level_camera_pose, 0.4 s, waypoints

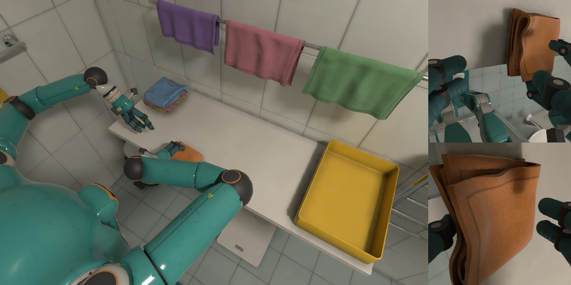R -165 765 516, 31 71 63, 44 -69 57, 69, tips 0 -44 145, 12 43 146, -12 43 146. L -280 692 611, 52 83 -20, 70 -55 -45, 60, tips 0 39 146, 12 -38 147, -12 -38 147. Base. Camera 1667, -2 79 61, 100 2 0
R459691379531571563544431557069t500500500i500500500m500500500 L430673403552583480570445455060t500500500i500500500m500500500 B500500500

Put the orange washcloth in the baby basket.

R460687380531571563544430557066t500503500i500497500m500498500 L430673403552583480571445455060t500499500m500501500 B501500500
